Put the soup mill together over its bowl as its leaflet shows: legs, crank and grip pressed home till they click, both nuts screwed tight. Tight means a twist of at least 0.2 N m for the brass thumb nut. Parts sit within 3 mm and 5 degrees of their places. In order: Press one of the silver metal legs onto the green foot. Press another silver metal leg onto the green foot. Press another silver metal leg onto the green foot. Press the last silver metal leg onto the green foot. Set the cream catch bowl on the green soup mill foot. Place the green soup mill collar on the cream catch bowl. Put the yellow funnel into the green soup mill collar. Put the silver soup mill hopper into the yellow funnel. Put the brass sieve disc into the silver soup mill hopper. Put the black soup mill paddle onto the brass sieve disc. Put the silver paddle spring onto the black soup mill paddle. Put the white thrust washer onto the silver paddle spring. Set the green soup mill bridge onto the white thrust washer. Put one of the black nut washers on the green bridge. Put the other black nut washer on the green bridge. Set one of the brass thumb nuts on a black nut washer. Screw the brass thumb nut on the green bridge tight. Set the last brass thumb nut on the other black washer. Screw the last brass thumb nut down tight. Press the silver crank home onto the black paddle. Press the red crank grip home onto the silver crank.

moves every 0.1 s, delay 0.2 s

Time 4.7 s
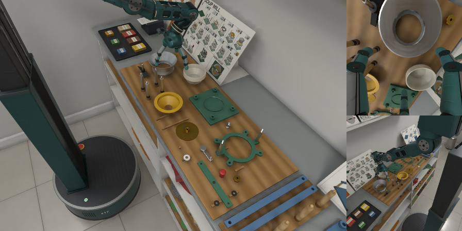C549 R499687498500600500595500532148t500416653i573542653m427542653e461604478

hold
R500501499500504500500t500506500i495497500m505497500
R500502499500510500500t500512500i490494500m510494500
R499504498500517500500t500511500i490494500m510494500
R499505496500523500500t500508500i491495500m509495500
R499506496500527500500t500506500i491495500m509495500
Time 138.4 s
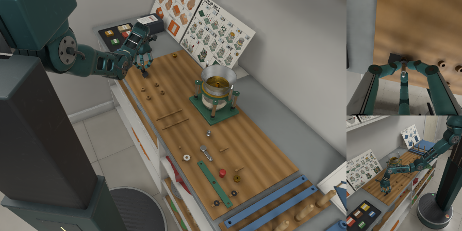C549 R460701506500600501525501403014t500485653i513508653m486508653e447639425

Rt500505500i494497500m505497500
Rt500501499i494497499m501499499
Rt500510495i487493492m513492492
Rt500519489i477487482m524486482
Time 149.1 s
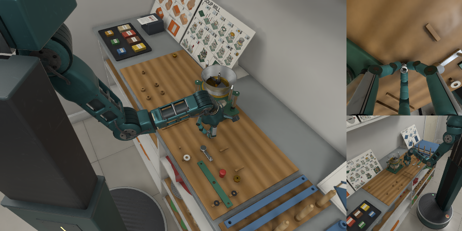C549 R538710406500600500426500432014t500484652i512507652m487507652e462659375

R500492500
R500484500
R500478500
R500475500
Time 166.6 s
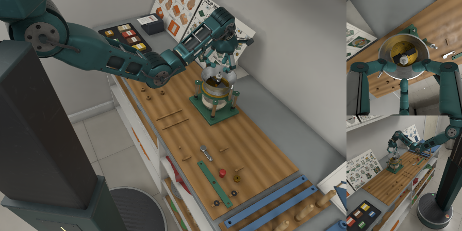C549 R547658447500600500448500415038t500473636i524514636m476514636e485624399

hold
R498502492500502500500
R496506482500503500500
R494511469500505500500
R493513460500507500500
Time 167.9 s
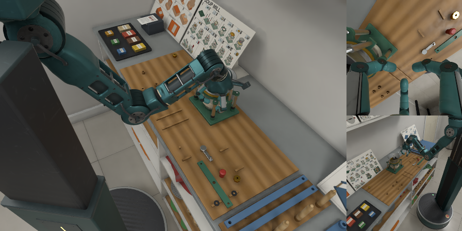C549 R538675400501600501425501433038t500473636i524514636m476514636e466645374

R489523445500509500500
R490523446500510500500
R491520452499509500500
R492516461499507500500
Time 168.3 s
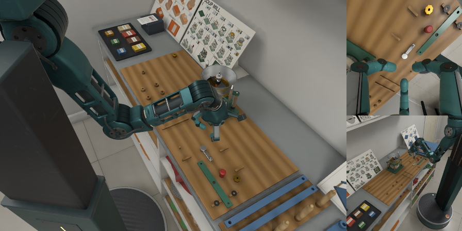C549 R533685377501600501417501445038t500473636i524514636m476514636e455649365

R495512472499505500500
R496509481499503501500
R498504490
hold
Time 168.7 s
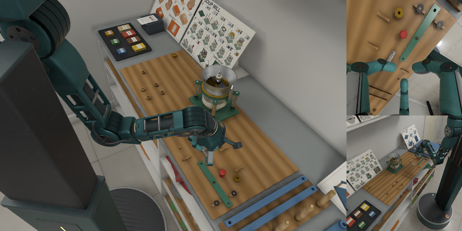C549 R530690364501600500413501451038t500473636i524514636m476514636e451651362

hold
hold
hold
R500501500
R500505500e499505500
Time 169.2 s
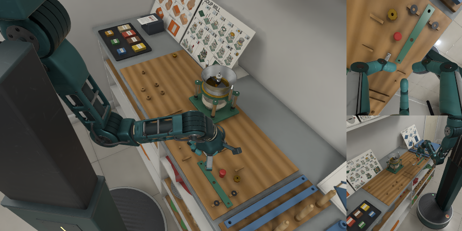C549 R530691363500600500413500452038t500473636i524514636m476514636e451651362

R500513500e499513500
R500521500e499520500
R500524500e499522500
R500522500e499522500
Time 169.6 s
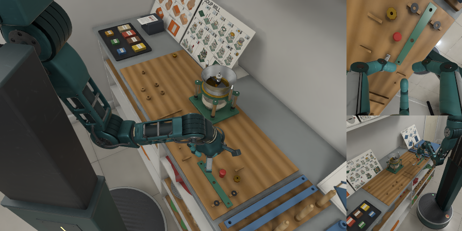C549 R530698363500600500413500452038t500473636i524514636m476514636e451655362

R500517500e500520500
R500509500e500512500
hold
hold
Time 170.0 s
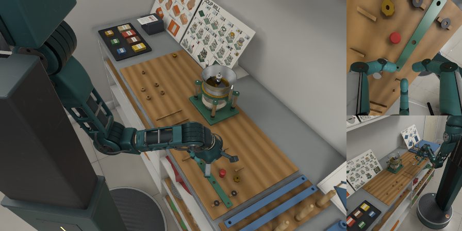C549 R530704363500600500413500452038t500473636i524514636m476514636e451663362

hold
hold
R500509500500501500500t500496500i504502500m496502500
R499518500
R499524500
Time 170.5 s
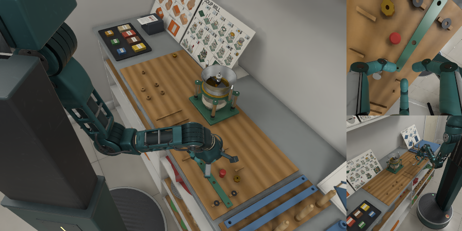C549 R530704363500600500412500452038t500472636i524514636m476514636e451663362

R499524500
R499520500
R500514500
R500507500
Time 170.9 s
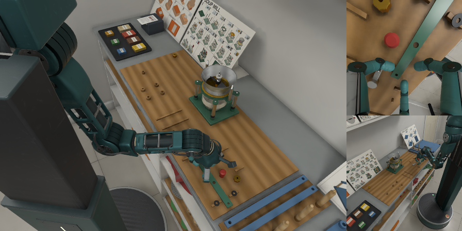C549 R530713362500600500412500452046t500469636i527516636m473516636e449663363

R500503500
Rt500500501i498499500m502499500
Rt500502500i496497499m504497499
hold
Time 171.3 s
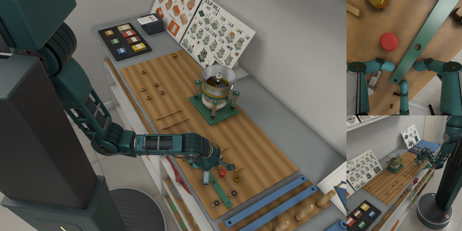C549 R530716362500600500412500452045t500469636i526515636m474515636e449663363

R499500500500500500500t500503499i496498499m504498499
R499498500t500503500
R499497500m502499500
Rt500502500i499499500
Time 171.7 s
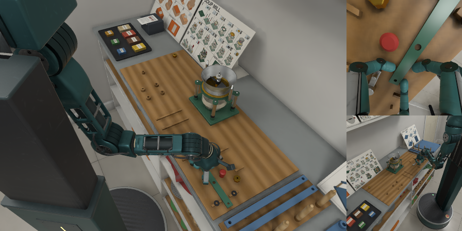C549 R530716363501600500412500452037t500472635i522513635m478513635e449663363

R500501500i498499500m501499500
Rt500502500m502499500
hold
Rt500502500i499499500m502499500
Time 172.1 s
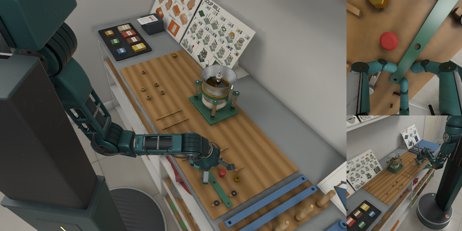C549 R530715363500600500412500452033t500474635i521512635m479512635e449663363

Ri498499500
R500499500
R500497500502500501500t500502500
R500495500503500502500
R501494499504500503500
R498493499505498503500
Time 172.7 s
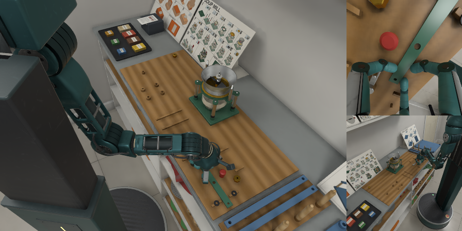C549 R530714363500600502412501452030t500475636i520511635m480511635e450663362

R492494499504495502500
R485496501502492501500
R480498507501491501500t500502499i498499500m502499500
R478499513500493501500t500502499
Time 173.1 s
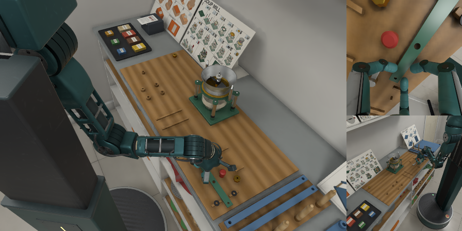C549 R527712363496600507415500447029t500476636i519511635m481511635e450663361

R478500518500495500500
R503500498500501500500t500502501i499499501m501500501
Rt500504501i497498501m503499501
Rt500504501i497498501m503498501
